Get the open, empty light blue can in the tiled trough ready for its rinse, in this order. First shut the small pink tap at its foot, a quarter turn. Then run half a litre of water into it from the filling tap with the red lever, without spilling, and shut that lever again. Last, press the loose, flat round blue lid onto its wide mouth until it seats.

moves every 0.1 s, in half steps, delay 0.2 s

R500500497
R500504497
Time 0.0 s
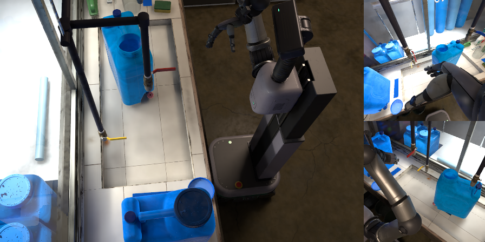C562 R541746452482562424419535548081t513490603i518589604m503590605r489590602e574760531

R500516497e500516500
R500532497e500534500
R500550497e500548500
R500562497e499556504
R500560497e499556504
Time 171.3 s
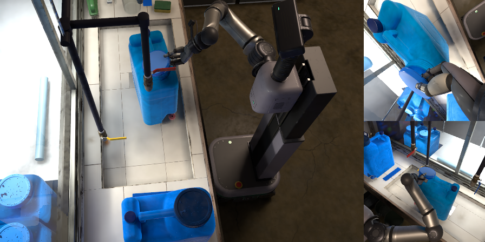C562 R493796478402507479507600501000t514532604i519542604m503543603r490542599e552800548

Rt500497500i500502500m500503500r500503500
Rt500497500i500504500m500504500r500504500
Rt500495500i500508500m500507501r500505500
Rt500497500m500507501r500507501
Ri499506500m500506501r500508501
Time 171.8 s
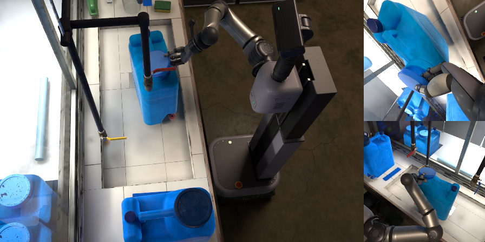C562 R493796478402507479507600501006t513527604i519546604m503546603r490547600e552800548

Rt499500500i499503501r500507502
Rm500502501r500503501
Rr500500501
hold
R506500499
R512504502
R517506501m501500500
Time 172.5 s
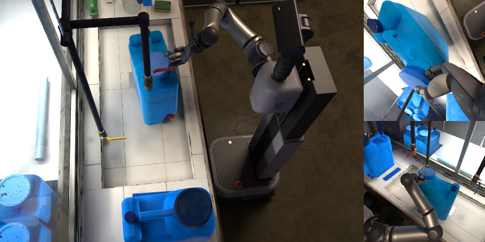C562 R493796478402507479507600501016t512525604i518553605m503553605r490555602e552800548

R520508501
R522510502m501501500r499499499
R523510503r499498499
R523510503
R522510502
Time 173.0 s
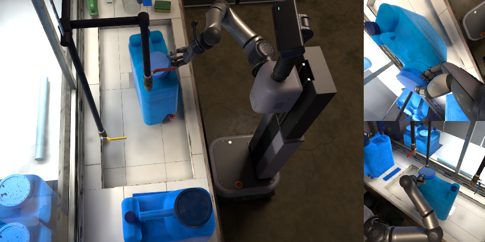C562 R496797479402507479507600501015t512525604i518553605m504553605r490555602e554800549

R523510500m499500500
R524508502r501500500
R522504502
hold
R506500499
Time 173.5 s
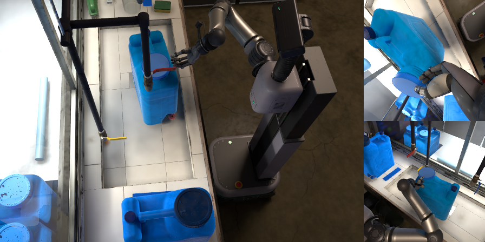C562 R501800480402507479507600501016t512525604i518553605m503554605r489553602e556801552

hold
hold
Rt498486500i500488496m501489496r500488495
Ri500487495m501488494
Ri500487495m501488494r501488494
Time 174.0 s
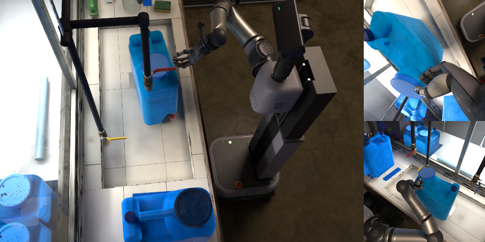C562 R503800480402507479507600501016t512523604i518551605m503552605r490551601e557801552

Rt500495500i499488494m500489493r501489493
Ri499490494m500489492r501490493
Rm500490492r502490492
Ri499496496m499491491r502491491
Ri500498497m501491491r501492491
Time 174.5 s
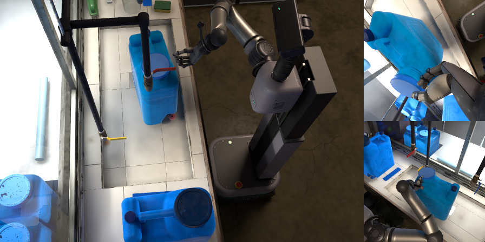C562 R503800480402507479507600501010t511511604i517533596m504534594r491534591e557801552

Ri500498497m500494492r501492491
Ri500498497m501496493r501494491
Ri500498497m500499495r501496493
Ri500498497m500500496r500499495
Ri500499497m500500496r500500496
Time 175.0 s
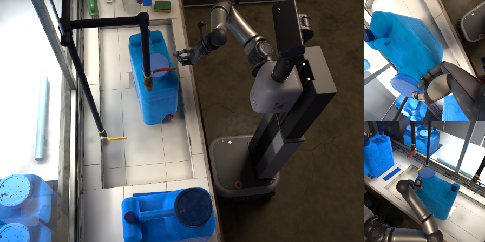C562 R503800480402507479507600501002t511512604i517528591m505524581r493522576e557801552

Ri499499497m500500496r500500496
R501488498i499499497m500500496r500500496
R500472497501500498500i500499497m500500496r500500496
R496468499503498492500i500499496m500501496r500501496
R487480500507496482500i500499496m500501496r500501496e481492482
R479496501508492473500i500499496m500501496r500501496
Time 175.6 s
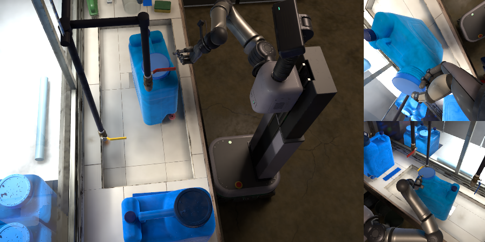C562 R502798480403508479508600501002t511511604i516526586m505524574r493522569e557800552

R472508503509492466500i500500496m500501496r500501496
R471512505510490465500i500500496m500501496r500501496
R472514503511490463500i500500496m500501496r500502497
R472512503510490465500i500500496m500502496r500502497
R472512503510492465500i500500496m500502497r499502497
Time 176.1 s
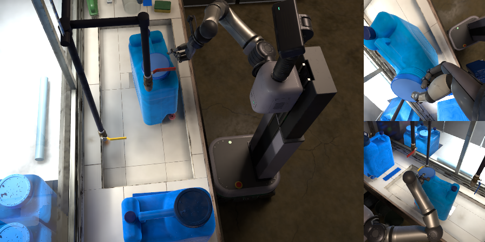C562 R497798481408530475529595508002t511511604i516525579m505526568r493523563e552799548

R470514502509492469500i500500496m500502497r499502497e482484475
R467516499507494478500i500500496m500502497r499502497e486484479
R473518499506496487500i500500496m500502497r500502497
R486518499i500500496
R496518502i500501496
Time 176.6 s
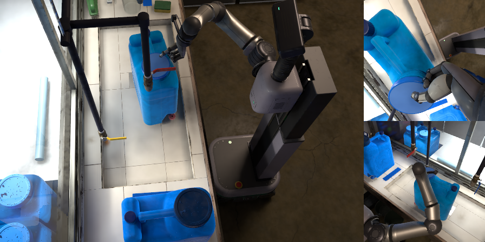C562 R490803482419552472550585517004t511511604i516525572m505529562r492527558e547796542

R503514505i500501496m500500499
R507508508t499500500i500501497
R505504509t496501499i500501497
R505504509i500501497
R506504512t497503499i500501496
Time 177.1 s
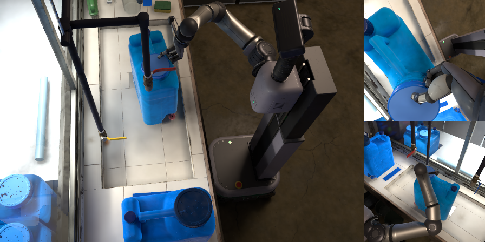C562 R490806483420553472550585518007t510509604i516527567m505530560r492528557e548797543

R507504511i500502497
R507504511i501502497
R507506508i501502498
R503506505
R502502501i500500499
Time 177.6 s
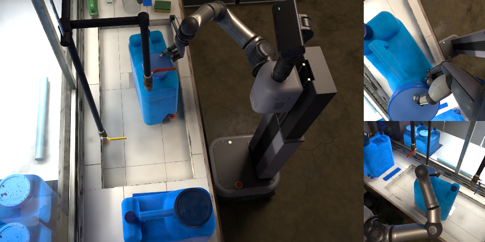C562 R491807486420553472550585517006t506511603i517529561m505530560r492528557e550798545

R501492496
R497488488
R493488477
R491492473
hold
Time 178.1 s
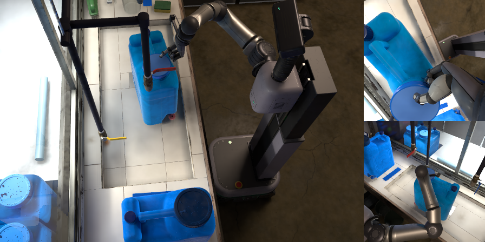C562 R491806486420553472550585518005t507512603i517529560m505530560r492528557e550798545

hold
Rm500500501
Rm500500502
Rm501500503
R499500494
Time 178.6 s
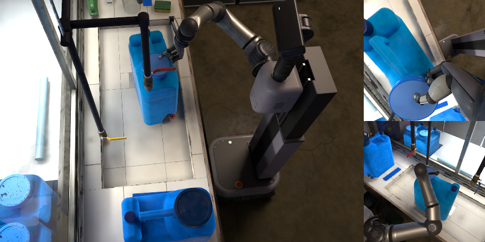C562 R490806483420553472550585518005t507512603i517529560m505530560r492528557e548796543

R508500483
R515500471m500501501
R512506472m499501500
R505512481m498501499
R501514493m498500498
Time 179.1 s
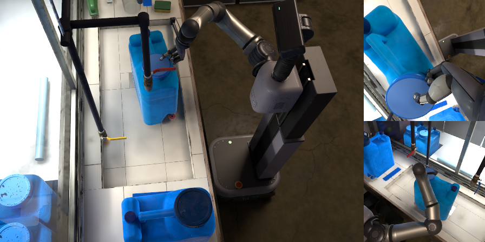C562 R492805481420553472550585517005t507512603i517529560m505530562r492528557e548796542

R498514499
R498514499m500499501
R498512496m501500504
R498512496m502500507
R495514496m503502509
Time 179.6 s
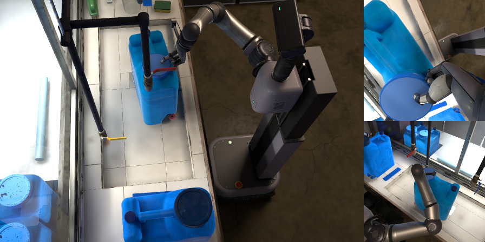C562 R492808480420553472550585517006t507511603i517529560m503529558r492528557e547797542

R495516496m502502509
R495516496m501503508
Rm499502504
R494510495m498501499
hold
